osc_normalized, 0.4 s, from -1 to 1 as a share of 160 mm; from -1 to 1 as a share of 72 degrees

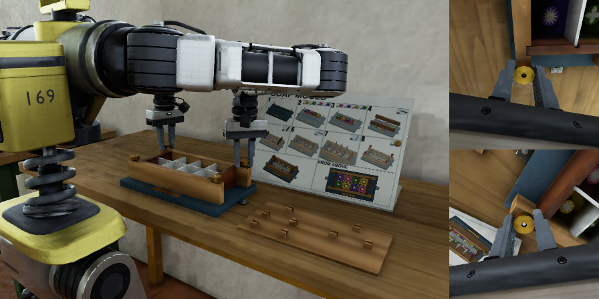R 428 -147 929, 0 0 -100, -72 69 0, 26. L 425 145 929, 0 0 -100, -97 25 0, 26. Base. Camera -335 -616 1233, 78 55 -29, 57 -82 0

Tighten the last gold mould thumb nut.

[0.000, 0.000, 0.000, 0.001, -0.001, -0.159, 1.00, 0.000, 0.000, 0.000, 0.000, 0.000, -0.152, 1.00, 0.000, 0.000, 0.000]
